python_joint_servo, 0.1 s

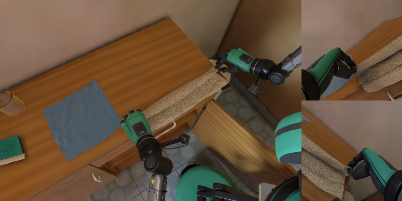R joints 17 134 -94 136 120 60 -4, 216 -553 878, 40 -23 -89, 75 -47 46, 0, tips 16 35 124, 21 49 125, 7 48 126, -13 46 121, -28 49 110. L joints 70 4 -88 89 9 -41 61, 484 -258 876, 33 -36 -87, -58 66 -49, 0, tips 16 -34 124, 22 -49 125, 7 -49 127, -12 -47 122, -27 -49 110. Torso joints 232. Camera 372 -41 1518, 11 -42 -90, -97 -24 -1
right.servo_j([0.293, 2.345, -1.646, 2.365, 2.093, 1.050, -0.062])
right.gripper.move(0.000)
right.move_thumb(0.016, 0.035, 0.124)
right.move_index(0.021, 0.049, 0.125)
right.move_middle(0.007, 0.048, 0.126)
right.move_ring(-0.013, 0.046, 0.121)
right.move_little(-0.028, 0.049, 0.110)
left.servo_j([1.223, 0.078, -1.532, 1.547, 0.157, -0.721, 1.062])
left.gripper.move(0.000)
left.move_thumb(0.016, -0.034, 0.124)
left.move_index(0.022, -0.049, 0.125)
left.move_middle(0.007, -0.049, 0.127)
left.move_ring(-0.012, -0.047, 0.122)
left.move_little(-0.027, -0.049, 0.110)
torso.move(0.232)

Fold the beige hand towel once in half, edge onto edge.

right.servo_j([0.316, 2.271, -1.632, 2.340, 2.189, 1.088, -0.131])
right.move_thumb(0.019, 0.065, 0.110)
right.move_index(0.019, 0.030, 0.116)
right.move_middle(0.005, 0.039, 0.120)
left.servo_j([1.215, 0.042, -1.543, 1.471, 0.131, -0.675, 1.083])
left.move_thumb(0.019, -0.067, 0.109)
left.move_index(0.019, -0.031, 0.116)
left.move_middle(0.005, -0.038, 0.121)
